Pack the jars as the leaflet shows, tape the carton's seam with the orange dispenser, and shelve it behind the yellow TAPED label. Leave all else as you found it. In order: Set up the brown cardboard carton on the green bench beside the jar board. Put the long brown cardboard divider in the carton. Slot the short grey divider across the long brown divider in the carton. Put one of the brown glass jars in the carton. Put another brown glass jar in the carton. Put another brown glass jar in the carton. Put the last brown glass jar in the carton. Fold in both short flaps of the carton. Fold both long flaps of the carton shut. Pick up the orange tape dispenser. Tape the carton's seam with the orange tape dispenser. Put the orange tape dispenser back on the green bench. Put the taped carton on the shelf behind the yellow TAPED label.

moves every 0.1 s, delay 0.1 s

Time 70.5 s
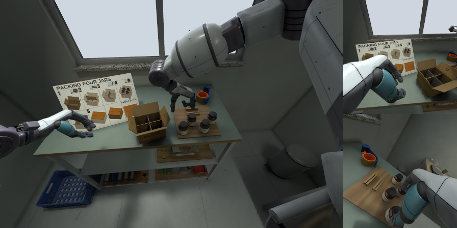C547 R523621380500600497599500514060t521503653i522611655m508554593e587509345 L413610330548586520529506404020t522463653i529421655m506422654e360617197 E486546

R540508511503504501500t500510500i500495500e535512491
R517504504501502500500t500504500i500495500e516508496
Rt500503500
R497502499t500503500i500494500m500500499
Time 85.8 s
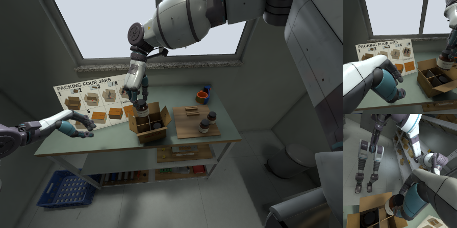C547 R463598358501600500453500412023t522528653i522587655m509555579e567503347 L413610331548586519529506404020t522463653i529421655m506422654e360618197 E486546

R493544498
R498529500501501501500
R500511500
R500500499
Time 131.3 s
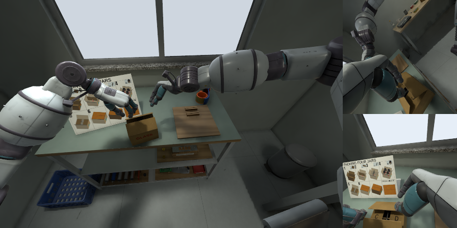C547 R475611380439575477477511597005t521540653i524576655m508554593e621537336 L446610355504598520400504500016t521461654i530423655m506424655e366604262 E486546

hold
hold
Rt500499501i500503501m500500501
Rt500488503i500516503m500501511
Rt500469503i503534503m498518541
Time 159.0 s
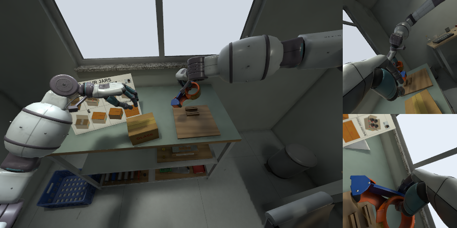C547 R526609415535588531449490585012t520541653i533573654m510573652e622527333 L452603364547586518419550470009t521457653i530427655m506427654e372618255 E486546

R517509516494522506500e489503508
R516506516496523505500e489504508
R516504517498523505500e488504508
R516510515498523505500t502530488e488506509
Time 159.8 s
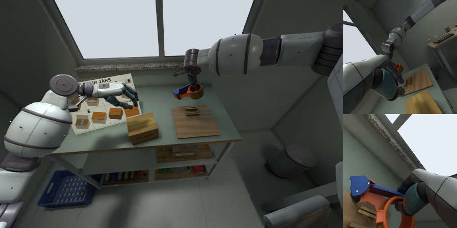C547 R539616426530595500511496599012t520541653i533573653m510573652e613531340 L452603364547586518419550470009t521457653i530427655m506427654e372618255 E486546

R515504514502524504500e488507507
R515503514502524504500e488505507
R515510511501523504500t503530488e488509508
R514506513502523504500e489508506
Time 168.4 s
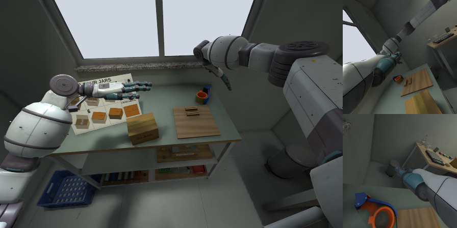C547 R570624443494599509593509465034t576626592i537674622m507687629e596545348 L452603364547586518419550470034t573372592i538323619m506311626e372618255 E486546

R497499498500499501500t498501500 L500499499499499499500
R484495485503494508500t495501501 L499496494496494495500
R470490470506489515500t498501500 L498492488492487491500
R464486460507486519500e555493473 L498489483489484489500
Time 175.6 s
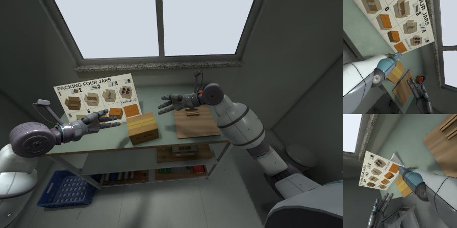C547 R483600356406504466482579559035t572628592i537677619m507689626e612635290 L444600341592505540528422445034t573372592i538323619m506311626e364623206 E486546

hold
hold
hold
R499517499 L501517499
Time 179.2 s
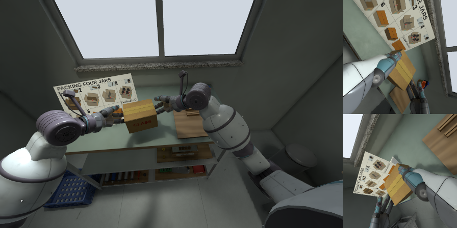C547 R471597356403515480499577563040t572628592i538681615m506696618e600637297 L457596351588514546538422451039t573372592i538319615m506304617e373630228 E486546

R486457508497491511500i502481519m501466531 L522458520505515489500i502518518m503531530
R486457510497491512500i502481519m500468530 L523458523505517489500m502532530
R486459512497492512500i502481519m500466530 L523459526505517489500m502534531
R486463512497492512500i501481519m500465530 L524462525505517488500i501518518m502535531
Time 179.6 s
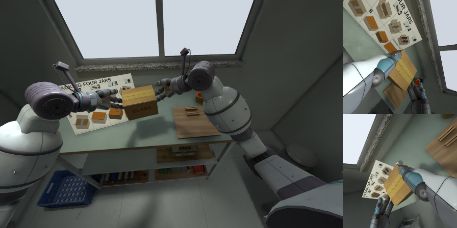C547 R472578366402516486504577563037t572628592i538678619m507693621e596628310 L457578361590515541536421450037t573372592i538321617m507306621e371621246 E486546

R484476504i501481518m500465530 L523475516
R482489494m499465530 L523488505i500519518m502536530
Rm499464529 Lm501535530
Ri500482516m499464530 L523496498506513488500m502536530
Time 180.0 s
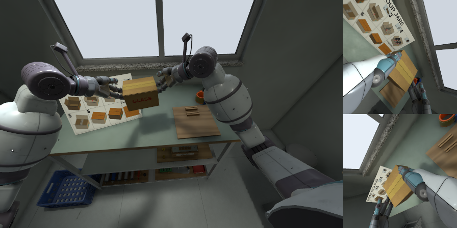C547 R473574369402517488505577563035t572628592i538676621m507691623e595624315 L457574364590516540536422449036t573372592i538323619m506308623e371618253 E486546

Ri500483515m499464529 L523497500m502535529
hold
Li501517517m502535529
Ri500485514
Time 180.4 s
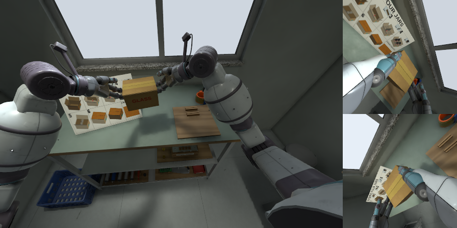C547 R473574369402517488505577563035t572628592i538675621m506691624e595624315 L457574364590516540536422449035t573372592i538323620m506308623e371617253 E486546

Ri500485513 Li501517516
Ri501486513 Lm503536529
Rm500466528 Li501518516
Rm501466528 Li501516514
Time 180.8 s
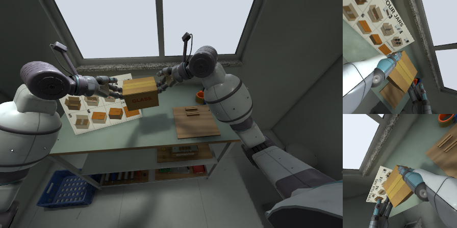C547 R473574369402517488506577563035t572628592i537676621m505691624e595624315 L457574364590516540537422449035t573372592i538324621m506309624e371617253 E486546

Ri501486513 E505499
Ri502486513 E525496
Li501514513 E556492
Ri502487513 E591487
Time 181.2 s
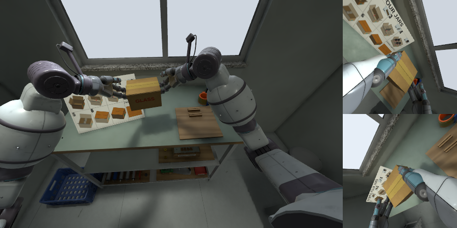C546 R485574371402517496511577563036t572628592i537676620m506691623e602624307 L468574367593516532532422446034t573372592i538324621m506309625e373618264 E490545

E618484
Li501514513 E631482
Rm501464529 Li500513512 E627483
Ri501487513 E607485
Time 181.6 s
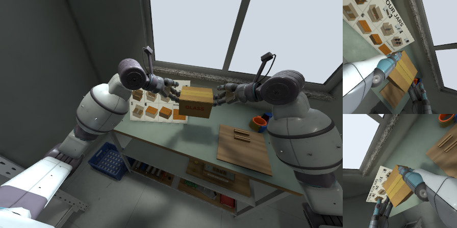C542 R555576361412517545540577549036t572628592i538677620m506692623e626626248 L539576366597516482501422437035t573372592i538324621m506309624e406619322 E520541

E573490
Ri501487512 Li501512512
hold
hold
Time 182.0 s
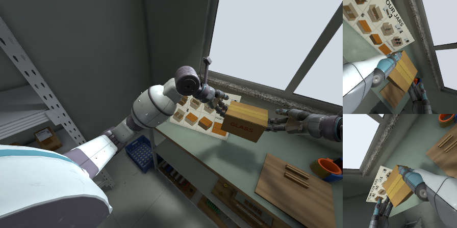C540 R586576344426517565551577538036t572628592i538677620m506692623e626626216 L571577352589516458486422439035t573372592i538323620m506309624e431620343 E534539

Li501512511
hold
hold
Li501511511m504536528
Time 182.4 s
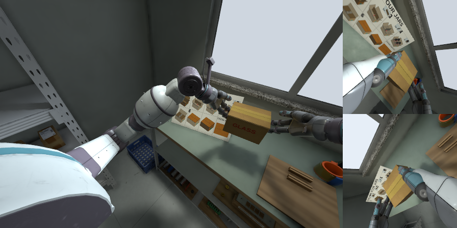C540 R586576343426517565551577538036t572628592i538677620m506692623e626626216 L572577352589516458486422439035t573372592i538324620m506309624e432620343 E534539

Ri501488512 B499501502
B497503506
Li501511511 B494507513
Ri501488512 B491510520
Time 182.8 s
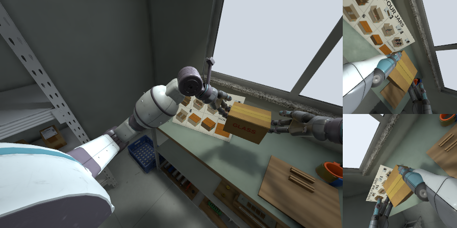C540 R586577343426517565551578538036t572628592i538677620m506692623e625626216 L572577352589517458486422439035t573372592i538323620m506309624e431620343 E534539

B488514528
B486517534
Li500510510 B483520540
B480522545
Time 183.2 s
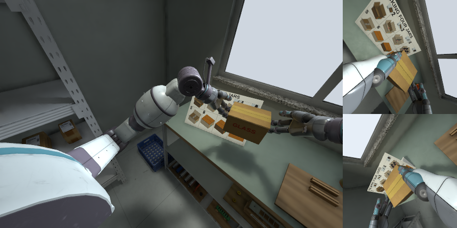C540 R586577343426517565551578537036t572628592i538677620m506692623e626626216 L572577352589516458485422439035t573372592i538323620m506309624e432620343 E534539

B477524551
B474527556
B472529561
Ri500488512 B470532565
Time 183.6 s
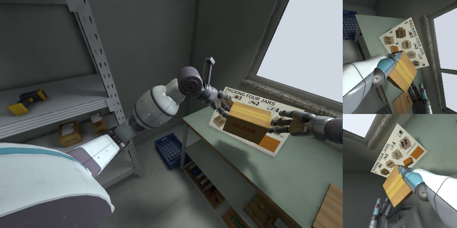C540 R586577343426517565551578537036t572628592i538677619m506692623e626626216 L572577352589516458485422439035t573372592i538323620m506309624e431620343 E534539

B469533569
B467534572
Li500509509 B466535575
B465537577
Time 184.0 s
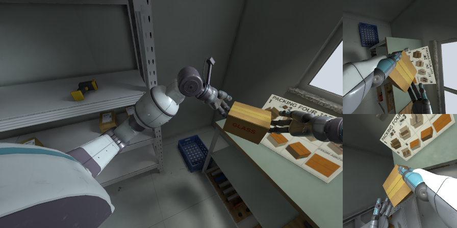C540 R586577343426517565550578537036t572628592i538677619m506692623e626626215 L572577352589516458485423439035t573372592i538323620m506309623e431620343 E534539

Lm504536529 B464538579
B463538580
B463538580
B463537579
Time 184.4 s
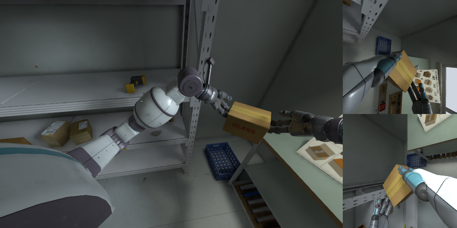C540 R586577343426517565550578537036t572628592i538677619m506692623e626626215 L572577352589516458485423439036t573372592i538323619m506308623e432620343 E534539

B464537579
B464537578
B465536576
B467535573
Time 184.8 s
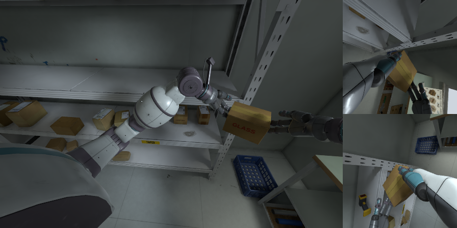C540 R586577343426517565550578537036t572628592i538677619m506692623e626626216 L572577352589516458485423438036t573372592i538323619m506308623e432620343 E534539

B469533570
B470532566
B472530562
B474528557
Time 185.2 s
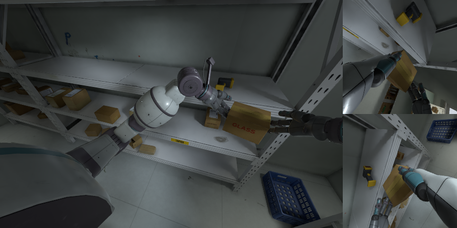C540 R586577343426517565550578537036t572628592i538677619m506692623e626626216 L572577352589516458485423439036t573372592i538323619m506308623e432620343 E534539

B476525552
B479523547
Ri500489511 B482520542
Lm505536529 B485517535
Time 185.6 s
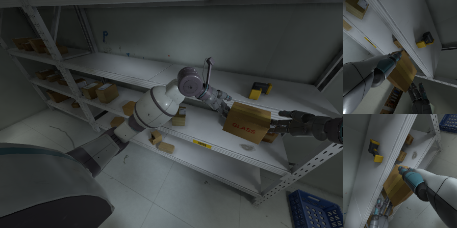C540 R586576343426517565551578537036t572628592i537677619m506692623e628626214 L572576352589516458485422439036t573372592i538323619m506308623e435620344 E534539

B488514529
B490511522
B493508515
B496505508
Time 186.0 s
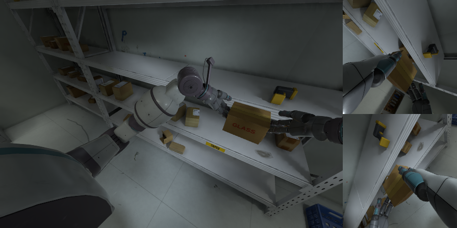C540 R586576343426517565551578538036t572628592i537677619m506692623e627626216 L572577352589516458485422439036t573372592i538323619m506308623e432620343 E534539

hold
hold
hold
hold
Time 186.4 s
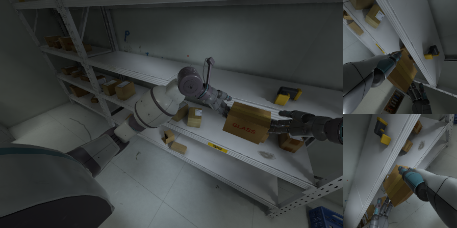C540 R586577343426517565551577538036t572628592i537677619m506692623e626626216 L572577352589516458485422439036t573372592i538323619m506308623e432620343 E534539

hold
Li499509510
hold
Ri501489511
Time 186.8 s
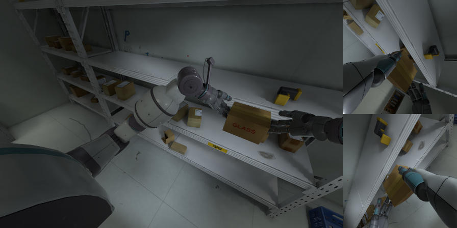C540 R586576343426517565551577538036t572628592i537677619m506692623e626626216 L572576352589516458485422439036t573372592i538322619m506308623e432620343 E534539

Rm502464529
Li499509509
hold
R478500507 L514499483
R474514510509487511500 L509512485i499509510
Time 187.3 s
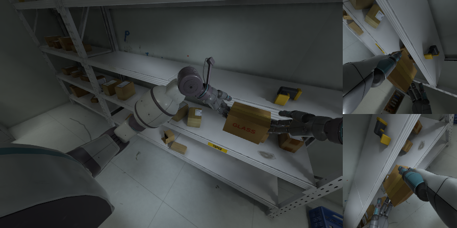C540 R586577343426517565551577538036t572628592i538677619m506692623e626626216 L572577352589516458485422439036t573372592i538323619m506308623e432620343 E534539

R470530513 L504529488494512487500
R467541515509487511500 L501540491494511488500
R465541515510487511500 L500540492i500509509
R465541514510487511500m502464529 L500541491494511487500i500508508
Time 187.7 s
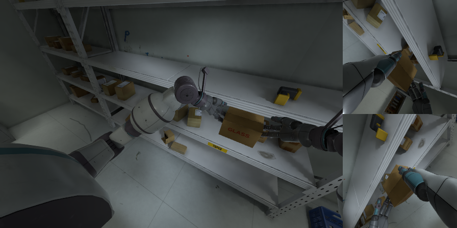C540 R582592346425516564550577540036t572628592i538677619m506692623e619634211 L567591354589517458486423438036t573372592i538322619m506308623e422626335 E534539

R467542513509487511500 L500543489495511487500
R468542513509487511500 L500542489495510488500i499509509
R469541513509487511500 L501540492
R472541515508487511500 L505539495494510488500
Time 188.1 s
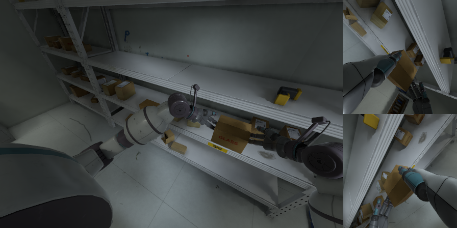C540 R577610349423515562549576542036t572628592i538677620m506691623e610642205 L561610357590517460486423437036t573372592i537323619m506309623e412631325 E534539

R476539517 L509538498
R479537521508488511500i500490510 L513536501495510489500i500509509
R482536524 L517535503
R486533528 L521534505
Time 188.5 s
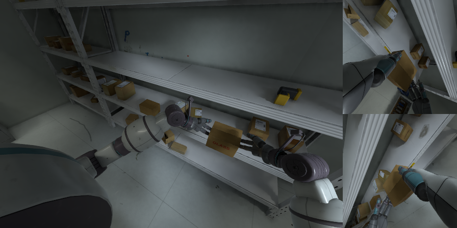C540 R576625354422514561547576544035t572628592i538677620m506691624e604647204 L560624362591517461487424437035t573372592i537323620m506309623e410635319 E534539

R489530530i500491510 L524533508
R492528533 L528530511i500508509
R494527535 L531529512
R496526535i500492509m502464529 L533528513m505536529
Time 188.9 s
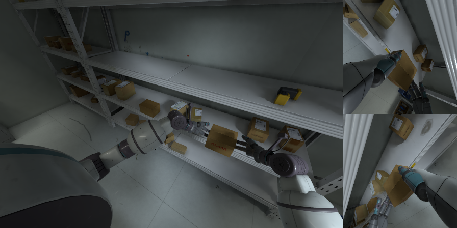C540 R581639364421513560547576544036t572628592i538677620m506691623e602647211 L564638372590516460486423437036t573372592i537323619m506308623e416638319 E534539

R496526535i500490510 L533527513
R496525535 L533526514i500509509
R495524535i500488511 L534525515
R493517531i500490509 L532519511
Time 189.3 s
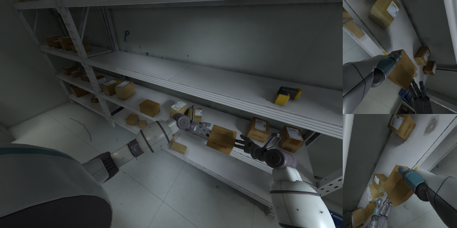C540 R588651376421513560547576545036t572628592i538677621m506691624e600646220 L571650384590516460486424437036t573372592i537323619m506309623e426639322 E534539

R489510526i500492508 L528511506
R487505523 L526507503
R486505523i500492508 L526507502
R488504523i500492508 L527507502
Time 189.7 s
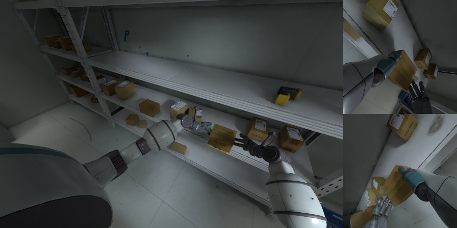C540 R593657385421513560547576545036t572628592i538677620m506691623e600644227 L576657393590516460485424436036t573372592i537323619m506309623e434639325 E534539

R489503524 L527505502
R489503524 L527505502
R489502524 L526504503
R489501524 L526503503
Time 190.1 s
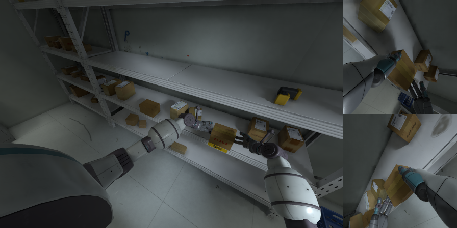C540 R597660391421514560547576545036t572628592i537677620m506691623e600641234 L580660399590517460485425436036t573372592i537323619m506309623e441638327 E534539

R489499525m503464529 L527500503
R489499525i500493507 L527499503
R489498525 L527499503
R489498525 L528499503
